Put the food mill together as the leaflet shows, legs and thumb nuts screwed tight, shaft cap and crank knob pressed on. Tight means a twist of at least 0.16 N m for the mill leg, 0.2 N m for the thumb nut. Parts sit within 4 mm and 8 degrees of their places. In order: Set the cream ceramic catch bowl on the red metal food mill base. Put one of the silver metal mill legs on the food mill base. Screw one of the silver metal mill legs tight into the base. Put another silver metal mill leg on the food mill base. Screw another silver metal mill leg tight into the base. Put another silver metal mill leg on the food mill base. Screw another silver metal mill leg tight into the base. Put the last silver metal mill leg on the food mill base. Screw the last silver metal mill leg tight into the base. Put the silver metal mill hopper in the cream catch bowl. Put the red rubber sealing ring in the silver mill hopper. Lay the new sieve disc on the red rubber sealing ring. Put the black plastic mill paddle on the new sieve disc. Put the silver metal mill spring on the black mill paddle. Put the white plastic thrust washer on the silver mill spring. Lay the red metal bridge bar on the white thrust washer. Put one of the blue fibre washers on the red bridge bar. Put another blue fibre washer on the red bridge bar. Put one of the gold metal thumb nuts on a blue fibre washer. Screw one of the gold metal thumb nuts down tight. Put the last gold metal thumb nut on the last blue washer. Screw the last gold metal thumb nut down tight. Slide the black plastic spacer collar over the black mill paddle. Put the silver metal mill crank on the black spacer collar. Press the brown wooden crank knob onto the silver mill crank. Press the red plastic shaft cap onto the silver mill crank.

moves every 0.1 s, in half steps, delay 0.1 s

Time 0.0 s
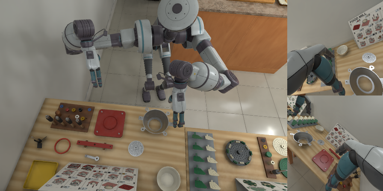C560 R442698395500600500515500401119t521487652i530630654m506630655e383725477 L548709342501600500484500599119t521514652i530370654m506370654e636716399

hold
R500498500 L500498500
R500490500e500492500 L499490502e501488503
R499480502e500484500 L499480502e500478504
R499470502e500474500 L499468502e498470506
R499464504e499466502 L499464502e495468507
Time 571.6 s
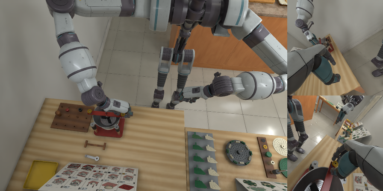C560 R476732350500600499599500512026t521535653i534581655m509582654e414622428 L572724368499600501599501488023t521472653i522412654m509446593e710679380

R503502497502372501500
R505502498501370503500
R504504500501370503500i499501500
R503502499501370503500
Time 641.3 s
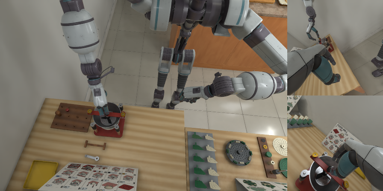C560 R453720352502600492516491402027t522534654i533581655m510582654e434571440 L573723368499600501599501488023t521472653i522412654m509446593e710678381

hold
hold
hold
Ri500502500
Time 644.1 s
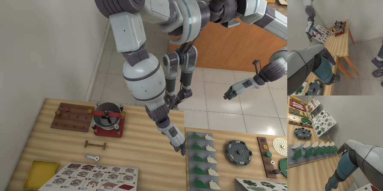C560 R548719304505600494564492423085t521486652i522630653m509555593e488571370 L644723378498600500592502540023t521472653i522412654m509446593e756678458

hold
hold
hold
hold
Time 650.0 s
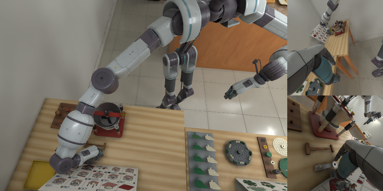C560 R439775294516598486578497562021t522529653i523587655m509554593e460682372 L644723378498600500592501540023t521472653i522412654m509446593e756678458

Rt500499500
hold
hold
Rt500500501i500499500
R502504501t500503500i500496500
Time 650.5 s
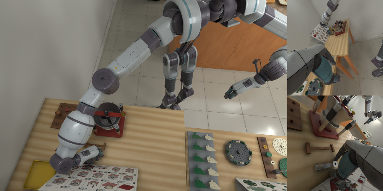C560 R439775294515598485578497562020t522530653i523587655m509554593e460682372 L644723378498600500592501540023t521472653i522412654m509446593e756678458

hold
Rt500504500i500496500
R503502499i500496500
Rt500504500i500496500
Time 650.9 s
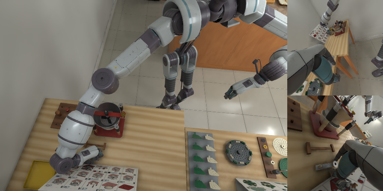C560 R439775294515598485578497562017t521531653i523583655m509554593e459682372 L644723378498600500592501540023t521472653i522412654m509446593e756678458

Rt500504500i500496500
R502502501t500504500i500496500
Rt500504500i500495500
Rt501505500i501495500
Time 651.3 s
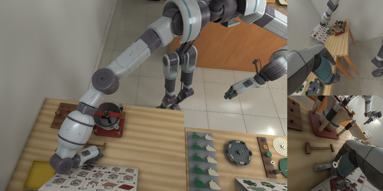C560 R439775294515598485578497562011t521535653i523579655m509554593e460682372 L644723378498600500592501540023t521472653i522412654m509446593e756678458

R502500501t501501500i500499500
Rt501508498i501493498m500500499
Rt502516495i502485495m500499496
R500502500t502522493i503480492
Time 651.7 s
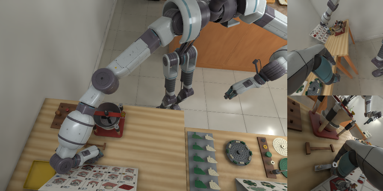C560 R439775294515598485578497562008t521537653i524577655m509554592e459682372 L644723378498600500592501540023t521472653i522412654m509446593e756678458

Rt502520494i503480493m500500496
Rt501515496i502485495m500500496
Rt501509498i501491498m500500496
Rm500500496
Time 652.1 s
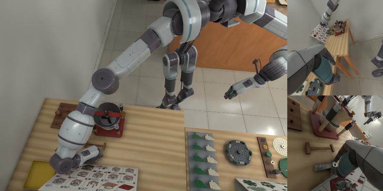C560 R439775294516598485578497562007t521538653i524576654m509554587e460682372 L644723378498600500592501540023t521472653i522412654m509446593e756678458

Rm500500496
Rt501509498m500500496
hold
R500502500m500501497
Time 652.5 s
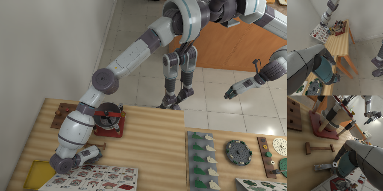C560 R439775294516598486578497562007t521537653i523577655m509554582e460682372 L644723378498600500592501540023t521472653i522412654m509446593e756678458

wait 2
Rm500501499
Rt502510498i502489497
Rt501512497i502487496
Rt502515496i503485495
Rt502517495i503483494
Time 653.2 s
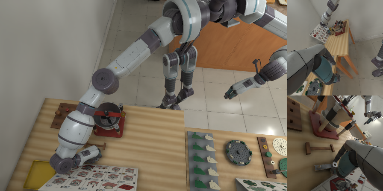C560 R439775294515598485578497562008t521537653i524576655m509556579e460682372 L644723378498600500592501540023t521472653i522412654m509446593e756678458

Rt502519495i503481494
R500498500t503521494i503480493
R500490500
R501476498t502518495i502482494
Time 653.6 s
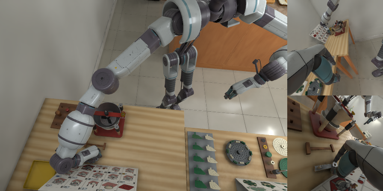C560 R439775294515598486578497562007t521538653i524576655m509556579e459682372 L644723378498600500592501540023t521472653i522412654m509446593e756678458

R500458500t502511497i501488497
R504436495500504500500t501509498i501491498
R512416485500514500500t502510498i502489497
R522400470500524500500
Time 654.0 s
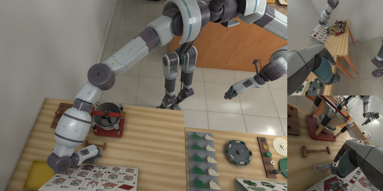C560 R440763292514598485581497559008t521537653i524577655m509556579e453674377 L644723378498600500592501540023t521472653i522412654m509446593e756678458

R530394462501530498500t502512497i502487496
R534394455499534497500t501515496i502485495
R536394456499536497500t501517495i502483494
R537394459499536497500t502519494i503482494
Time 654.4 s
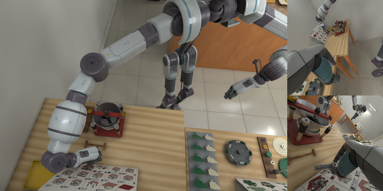C560 R446743284510598482592498540008t521537653i524576655m509556579e447661381 L644723378498600500592501540023t521472653i522412654m509446593e756678458

R537392461499536497500t503521493i504480493
R538392463499538497500
R538390468499538497500i503480493
R541390473499536497500e485412527
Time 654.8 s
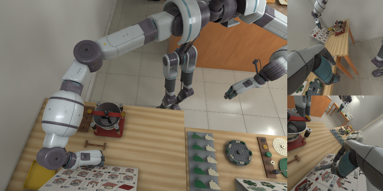C560 R453721277505598480599498515007t521538653i525576655m509556579e443645385 L644723378498600500592501540023t521472653i522412654m509446593e756678458

R541388477499536497500e488414530 Le500500500
R540386485499536497500
R539392494499538497500
R541386505498538499500
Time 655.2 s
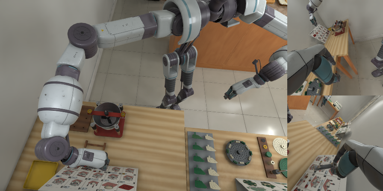C560 R461699274501598480600497490007t521538653i524576655m509556579e442627392 L644724378498600500592501540023t521472653i522412654m509446593e756678458

R541388520498538499500
R538402545499536497500e494402581
R532414568499536497500e492412604
R522440592499536497500e492420621
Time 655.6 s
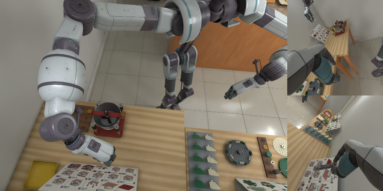C560 R469679281495598480594498466007t521538653i524576655m509556579e441606407 L644723378498600500592501540023t521472653i522412654m509446593e756678458

R511470609499538497500e495430633
R502496617499538497500e491456638
R494518616501536498500e496470632
R489532612501536498500e508464619
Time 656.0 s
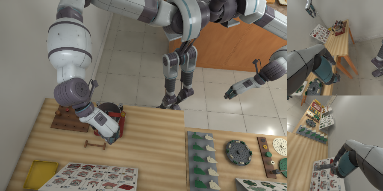C560 R470677303490598481582497443007t521538653i524576655m509556579e440595434 L644723378498600500592502540023t521472653i522412654m509446593e756678458

R482546607500536500500e514466608
R482552602500536500500e521462596
R479558597500536500500e530454578
R476564596503536499500e541440555
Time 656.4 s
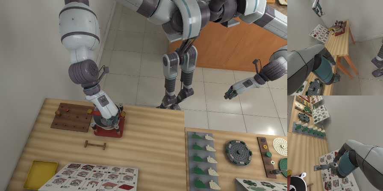C560 R466687324486598483565496424007t521538653i524576655m509556579e444587453 L644723378498600500592501540023t521472653i522412654m509446593e756678458

R473566591502536501500e543438538
R471568585500534500500e542438519
R470570583500534500500e539440498
R471566575502532501500e534448483
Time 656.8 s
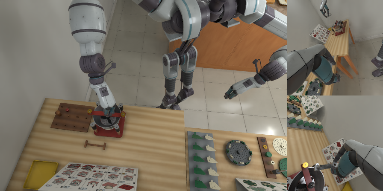C560 R460701342483598487544496410007t521538653i524576655m509556579e452575458 L644723378498600500592501540023t521472653i522412654m509446593e756678458

R476556562502528501500e527460474
R483544545500520500500e520472471
R487528529499512502500e511482478
R494514515501506503500t503518495i503482494e506490485
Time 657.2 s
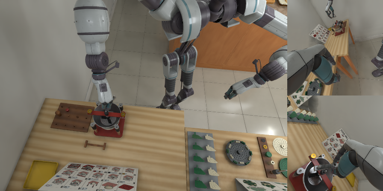C560 R456710352482598490530496405007t521538653i524576655m509556579e455570454 L644723378498600500592501540023t521472653i522412654m509446593e756678458

Rt502511497i501489496e504492489
R499502502t502509498i501491497
R500500500500500500500
R500500500
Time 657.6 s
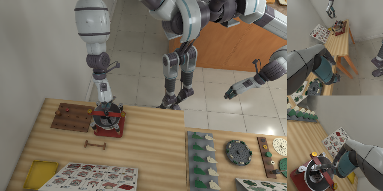C560 R456711353481598491529497404008t522537653i524577655m509556579e456569453 L644723378498600500592501540023t521472653i522412654m509446593e756678458

R498502499
R495516496501496498500
R492534493502492494500
R490544492503490493500
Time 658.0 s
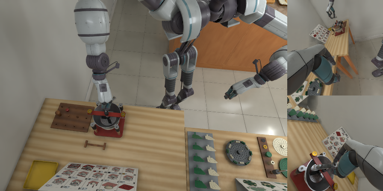C560 R455714352482598491531497405008t522537653i524576655m509556579e452574454 L644723378498600500592502540023t521472653i522412654m509446593e756678458

R487542495502492494500
R493532497501494496500t501511497i501490497
R497522497t501509498
R503510499t501512497i502488497
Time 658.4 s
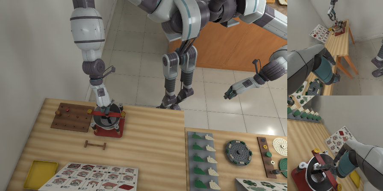C560 R454721351486599491536497407008t522537653i524576655m509556579e446584456 L643723378498600500592501540023t521472653i522412654m509446593e756678458

Rt501509498i502491498
R500500500
hold
Ri501490497
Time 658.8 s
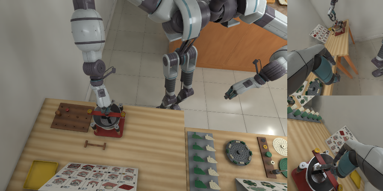C560 R454722351486599491535497407008t522537653i524577655m509556579e446584456 L644723378498600500592501540023t521472653i522412654m509446593e756678458

hold
hold
R502502501500498500500
R501508503
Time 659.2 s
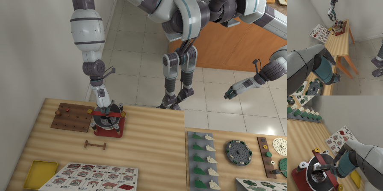C560 R454722351486599491536497407008t522537653i524576655m509556579e446584456 L644723378498600500592501540023t521472653i522412654m509446593e756678458

R499512502
R499512502
R500512500
R500510500
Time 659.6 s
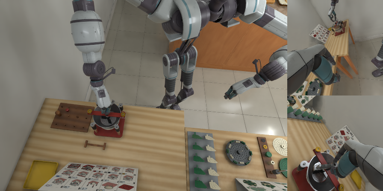C560 R454724352486599491536497407008t522537653i524576655m509556579e445586456 L644723378498600500592501540023t521472653i522412654m509446593e756678458

R500510500
R500510500
R500512500
R498512499
